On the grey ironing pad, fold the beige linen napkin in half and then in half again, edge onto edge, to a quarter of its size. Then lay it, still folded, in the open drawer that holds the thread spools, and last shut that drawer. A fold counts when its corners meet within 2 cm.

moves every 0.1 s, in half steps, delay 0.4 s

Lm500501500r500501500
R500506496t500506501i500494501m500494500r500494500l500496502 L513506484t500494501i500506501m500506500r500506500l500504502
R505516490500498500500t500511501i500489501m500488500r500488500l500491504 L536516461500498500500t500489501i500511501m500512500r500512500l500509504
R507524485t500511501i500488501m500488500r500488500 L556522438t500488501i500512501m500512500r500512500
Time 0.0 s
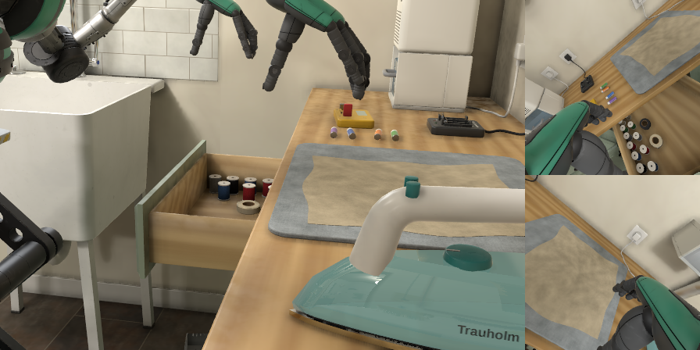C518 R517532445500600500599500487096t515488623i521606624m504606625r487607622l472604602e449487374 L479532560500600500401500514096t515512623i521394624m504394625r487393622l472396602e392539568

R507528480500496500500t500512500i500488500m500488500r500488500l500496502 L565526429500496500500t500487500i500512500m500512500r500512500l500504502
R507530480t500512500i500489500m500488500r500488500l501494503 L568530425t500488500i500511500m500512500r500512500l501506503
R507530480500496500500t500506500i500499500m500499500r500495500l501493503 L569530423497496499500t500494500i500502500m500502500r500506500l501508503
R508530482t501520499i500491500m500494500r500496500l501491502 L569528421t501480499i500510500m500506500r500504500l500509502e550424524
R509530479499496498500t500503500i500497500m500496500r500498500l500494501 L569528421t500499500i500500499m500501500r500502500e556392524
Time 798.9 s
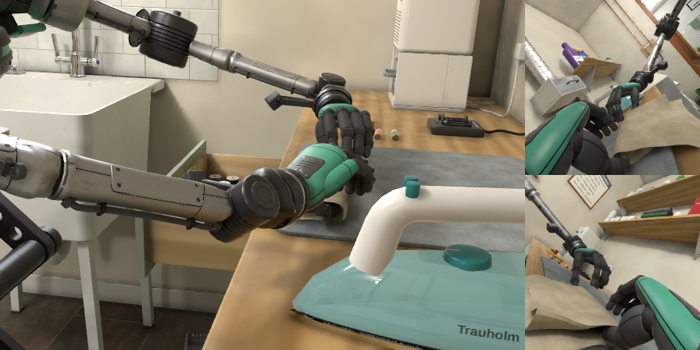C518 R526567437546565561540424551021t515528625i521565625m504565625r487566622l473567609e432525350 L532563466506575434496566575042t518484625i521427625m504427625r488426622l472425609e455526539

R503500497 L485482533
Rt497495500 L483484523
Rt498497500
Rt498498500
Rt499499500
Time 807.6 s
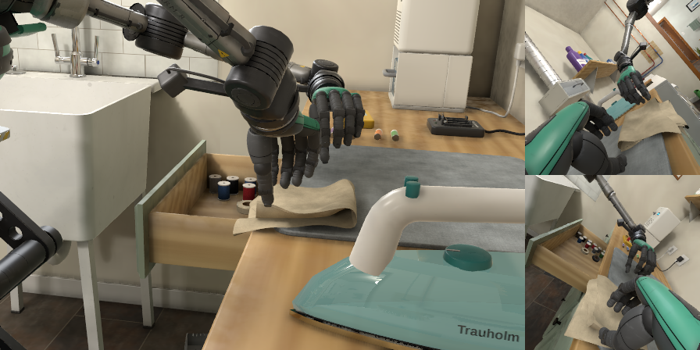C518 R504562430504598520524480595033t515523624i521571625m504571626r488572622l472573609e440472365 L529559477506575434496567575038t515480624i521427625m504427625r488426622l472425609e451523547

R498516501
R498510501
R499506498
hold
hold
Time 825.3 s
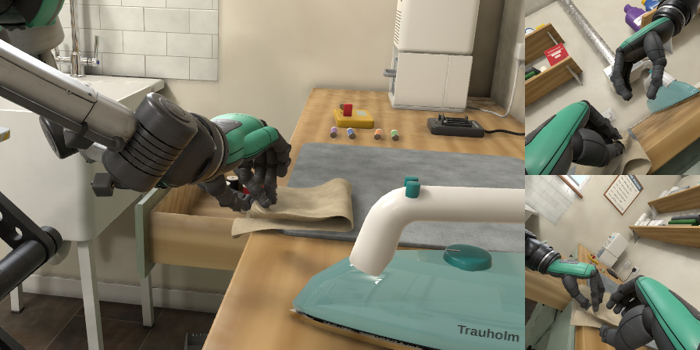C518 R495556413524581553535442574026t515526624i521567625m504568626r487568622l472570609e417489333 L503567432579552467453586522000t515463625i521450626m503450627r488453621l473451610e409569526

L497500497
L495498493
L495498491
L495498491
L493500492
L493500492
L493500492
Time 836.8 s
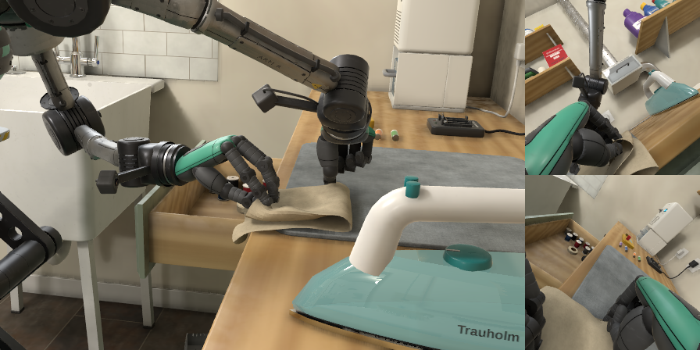C518 R528571459502598521517479596000t521544580i519540621m506544574r490540567l478539560e453499399 L504567433578551463454586523000t515462625i522450626m503450627r488453621l473451610e410568529

R509504507i498505502
R508504505i498506502
R506504504
R503504503i498505502
hold
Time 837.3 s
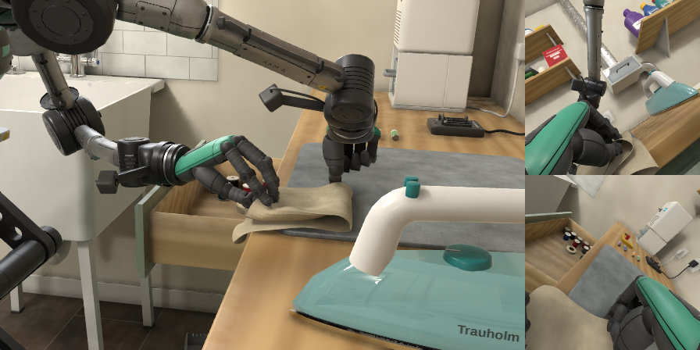C518 R530571460502598520517479596000t521544580i519540621m506544574r490540567l478539560e453504402 L504567433578551463454586523000t515462625i522450626m503450627r488453621l473451610e410568529

hold
Ri499503501
hold
Ri499502501
hold
Ri499501501 L499500496
L498500494500498500500
L497500493500496500500
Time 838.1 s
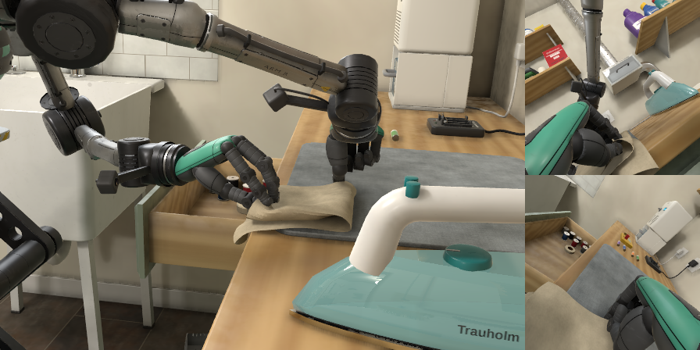C518 R531571461503598520517479596000t521544580i518542621m506544574r490540567l478539560e452508406 L504567433578551463454586523000t515462625i522450626m503450627r488453621l473451610e410568529

L495502493500494500500
Ri499503501 L495502491
L495500491500496500500
L495500493500496500500
Ri499503501 L495500493500496500500
L498500494500496500500
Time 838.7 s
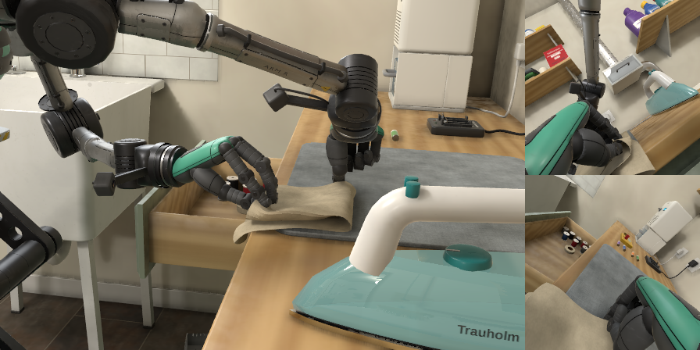C518 R531571461503598520517479596000t521544580i518541622m506544574r490540567l478539560e452508406 L503567432578551465454586522000t515462625i522450626m503450627r488453621l473451610e409569527

L499500496
hold
L499500498
Ri499502501
hold
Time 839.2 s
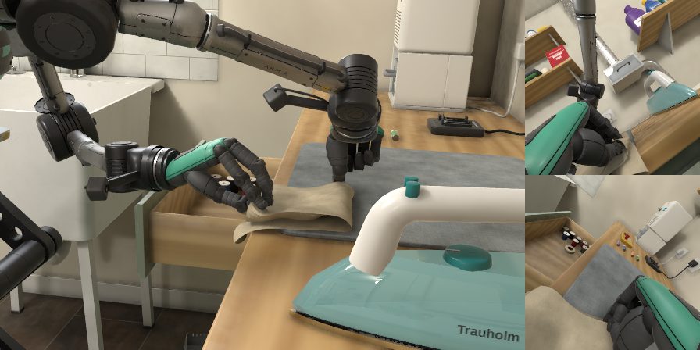C518 R531571461503598520517479596000t521544580i518541621m506544574r490540567l478539560e452508406 L502567430580551468454586521000t515462625i522450626m503450627r488453621l473451610e408570524

Ri499501501
hold
hold
R501504502 L499500498
L499502498501498502500
R503504501i499502501 L497502497501496502500
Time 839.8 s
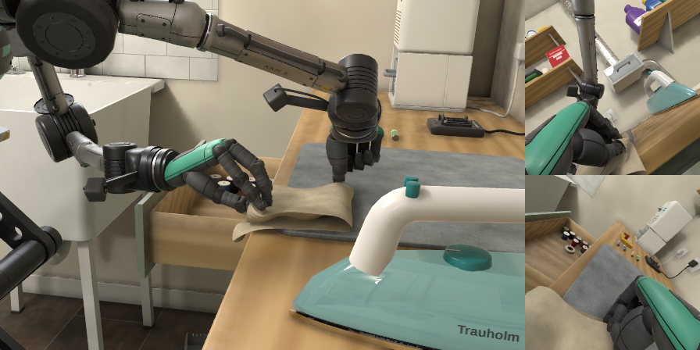C518 R531571461503598520517479596000t521544580i518541622m506544574r490540567l478539560e452508406 L502567430580551468453586520000t515462625i522450626m503450627r488453621l473451610e408570523

Ri499503501 L496500495500496500500
Ri499504501 L495500493500496500500
R501504502500502500500 L497502493500496500500
R503504501i499503501 L497502493500496500500
Ri498504501 L496500495
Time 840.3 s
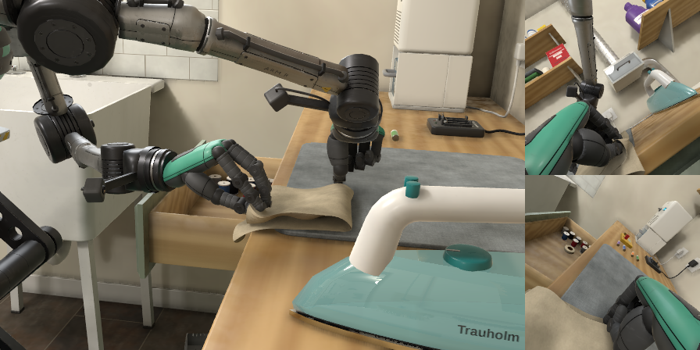C518 R531571461503598521517479596000t521544580i518541622m506544574r490540567l478539560e452509407 L501568429580551470453586520000t515462625i522450626m503450627r488453621l473451610e407570522

Ri498505501 L497500497500498500500
Ri498505501
Ri498506502
Ri498507502
hold
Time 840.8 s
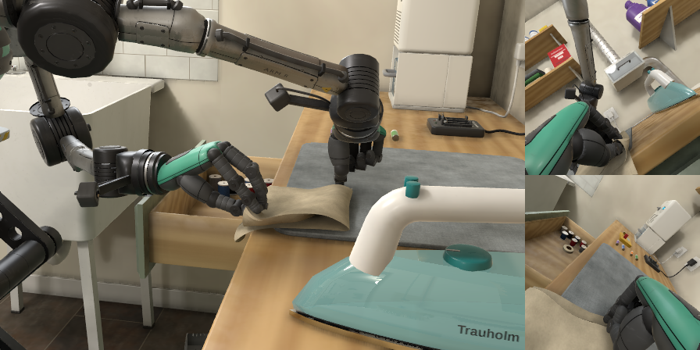C518 R532571461503598520518479596000t521543581i518543623m506544574r490540567l478539560e452510407 L500568428581551472452586518000t515462625i522450626m503450627r488453621l473451610e406571520

Ri498507502
Ri498508502
hold
Ri497509502
Ri497510503 L502500499
hold
Ri497511503
Ri497510502
Ri497510502
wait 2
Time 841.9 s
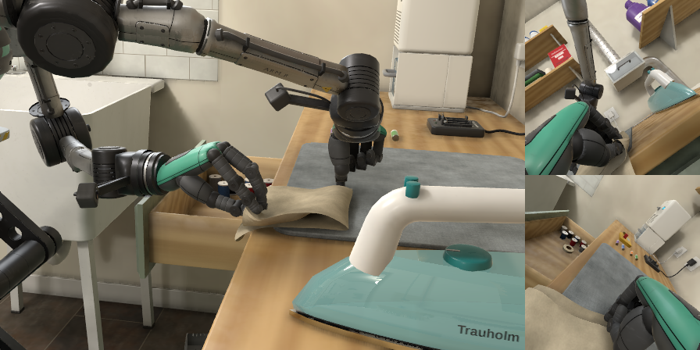C518 R532571461503598520518479596000t521544580i517547624m506544574r490540567l478539560e452510407 L500568427581551472452586518000t515462625i522450626m503450627r488453621l473451610e406571519

R499504503
R499500503i497508502
R499496503
R497492499
R495490493i500497499
R491492486i501493498
R490496485i501493498 L500500500
R491498486
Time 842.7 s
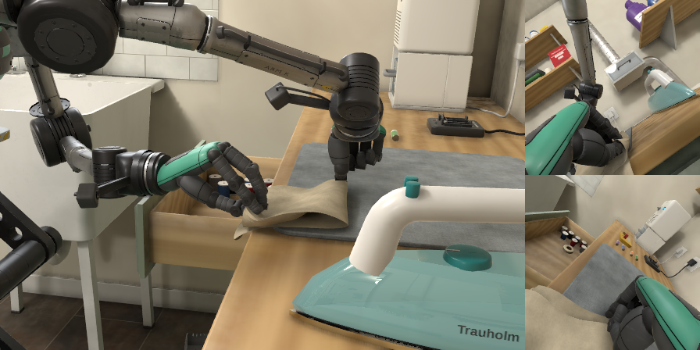C518 R532571461503598520518480596000t521544580i516554626m506544574r490540567l478539560e452509407 L500568427581551472452586518000t515462625i522450626m503450627r488453621l473451610e406571519

R494502489
hold
R499502496
hold
hold
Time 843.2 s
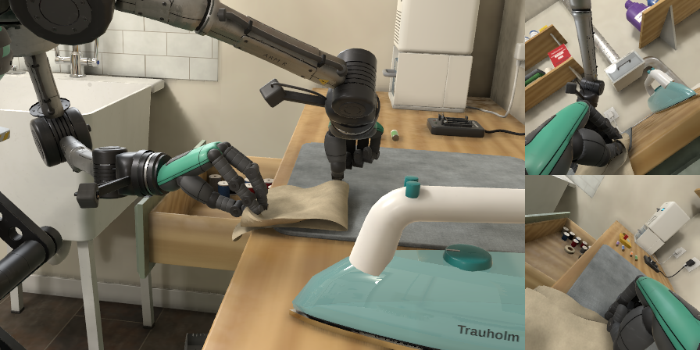C518 R530569458503598520518479596000t521544580i517549625m506544574r490540567l478539560e453500400 L500568427581551472452586518000t515462625i522450626m503450627r488453621l473451610e406571519

R500498500
Ri500499500
hold
R501500508
R504500516 L501500504
R503498520 L502498506500502500500
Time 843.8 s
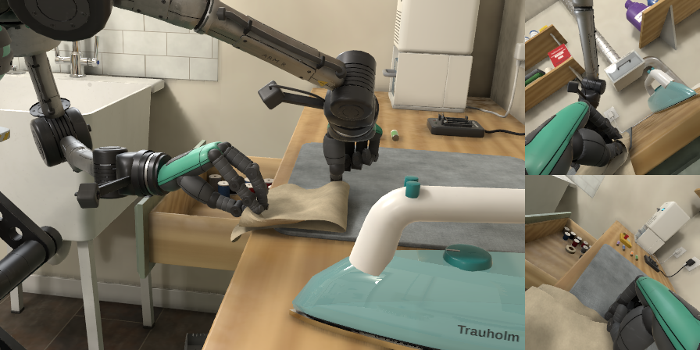C518 R530570457503598520518479596000t521544580i517548625m506544574r490540567l478539560e453500399 L500568427581551472452586518000t515462625i522450626m503450627r488453621l473451610e406571519

R505496519 L503498507500504500500
R504490518 L503498507500504500500
R505484513 L505500507500504500500
R502476506 L504500505500504500500
R499474498 L504500505500504500500
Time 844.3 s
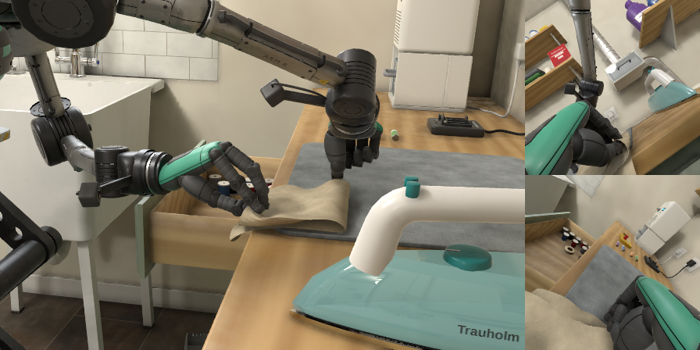C518 R530569460503598520518479596000t521544580i517547624m506544574r490540567l478539560e453502402 L501568428581551472452586518000t515462625i522450626m503450627r488453621l473451610e407571520

R500472494 L502498506
R499478492
R500486494
L500500500
hold
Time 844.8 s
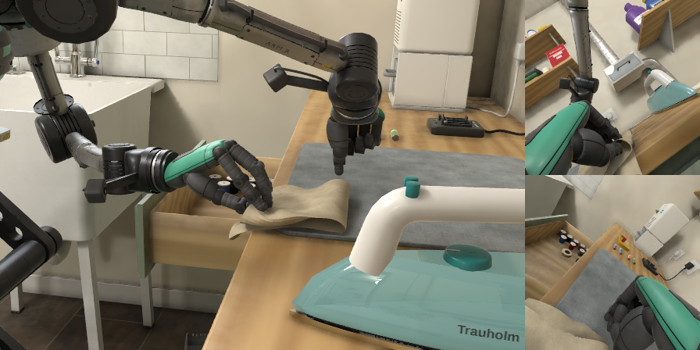C518 R531565462503598520518480596000t521544580i517547624m506544574r490540567l478539560e453501404 L502568430580551469453586520000t515462625i522450626m503450627r488453621l473451610e408570523

hold
hold
R492500490
R485502478
R484502474
R486506480
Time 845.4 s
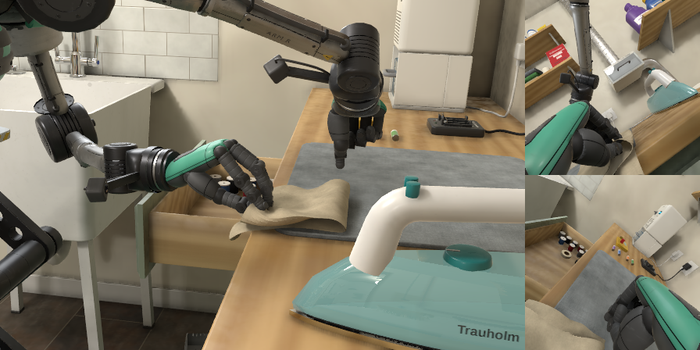C518 R531562461503598520518479596000t521544580i517547624m506544574r490540567l478539560e453498402 L502568430580551469453586520000t515462625i522450626m503450627r488453621l473451610e408570523

R491514488500498500500
R496518495
R497520497
R499516496
R499516496
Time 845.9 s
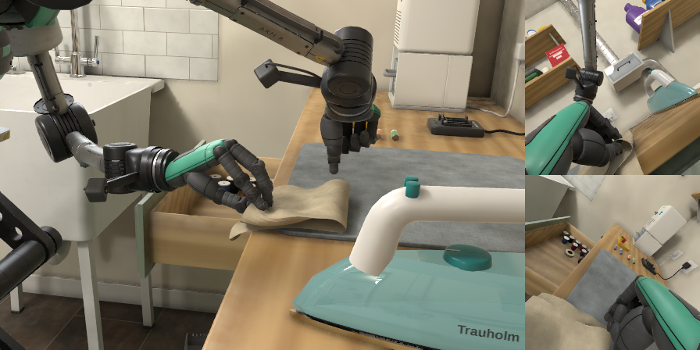C518 R528563457503598520518479596000t521544580i517547624m506544574r490540567l478539560e453492396 L502568430580551469453586520000t515462625i522450626m503450627r488453621l473451610e408570523

R499514496
R499512498
R500508500
hold
hold
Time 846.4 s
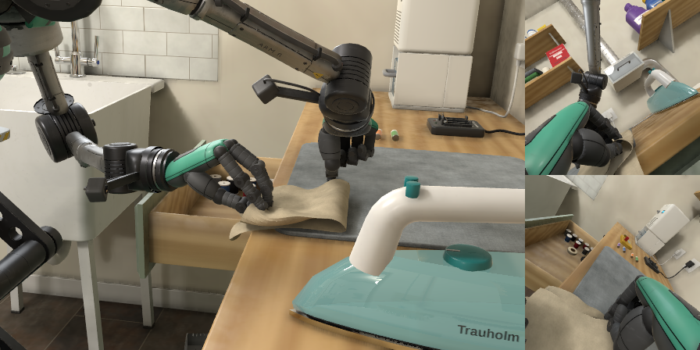C518 R528568456503598521517479596000t521544580i517547624m506544574r490540567l478539560e453495396 L502568430580551469453586520000t515462625i522450626m503450627r488453621l473451610e408570523

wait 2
R499500498
R500500496
R500500496
R499502496
hold
R500502500
